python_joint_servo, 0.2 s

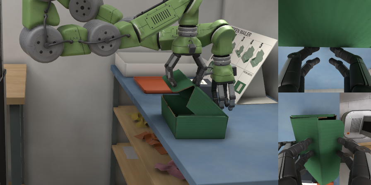R joints -18 -1 82 36 63 -152 -98, 526 -52 169, 3 0 -100, -100 0 -3, 60, tips 18 -38 147, 18 38 146, -18 38 147, -18 -37 147. L joints -18 53 0 46 141 112 71, 686 12 68, 14 0 -99, 1 100 0, 24, tips 19 20 147, 18 -20 147, -18 -20 147, -18 20 146. Torso joints 744. Base. Camera 162 -1470 531, 15 95 -27, 99 -14 5
right.servo_j([-0.323, -0.026, 1.432, 0.623, 1.102, -2.656, -1.711])
right.gripper.move(0.060)
right.move_thumb(0.018, -0.038, 0.147)
right.move_index(0.018, 0.038, 0.146)
right.move_middle(-0.018, 0.038, 0.147)
right.move_ring(-0.018, -0.037, 0.147)
left.servo_j([-0.317, 0.923, 0.003, 0.805, 2.461, 1.949, 1.240])
left.gripper.move(0.024)
left.move_thumb(0.019, 0.020, 0.147)
left.move_index(0.018, -0.020, 0.147)
left.move_middle(-0.018, -0.020, 0.147)
left.move_ring(-0.018, 0.020, 0.146)
torso.move(0.744)
base.move(0.000, 0.000, 0.000)

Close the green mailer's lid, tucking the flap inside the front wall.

right.servo_j([-0.353, -0.163, 1.366, 0.905, 0.945, -2.535, -1.806])
right.move_ring(-0.018, -0.038, 0.147)
left.servo_j([-0.317, 0.924, 0.003, 0.804, 2.461, 1.948, 1.240])
